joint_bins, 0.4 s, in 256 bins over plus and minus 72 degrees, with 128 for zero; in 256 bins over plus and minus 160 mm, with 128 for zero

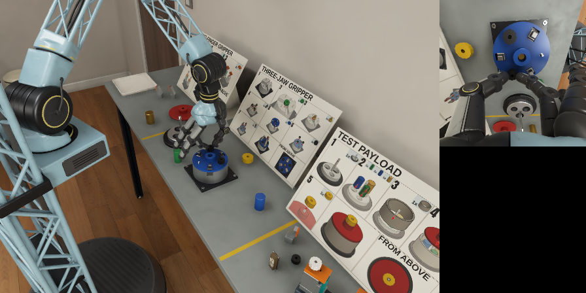R joints -16 43 -67 128 57 48 118, 450 -299 103, 0 0 -100, -89 46 0, 14, tips 0 -20 175, 30 113 166, 0 17 177, -30 114 166. Torso joints 536. Camera -240 -891 784, 62 49 -61, 63 -78 0

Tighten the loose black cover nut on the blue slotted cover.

129 124 130 128 124 126 112 26 128 124 129 128 128 128 128 132 129 128 128 128 128
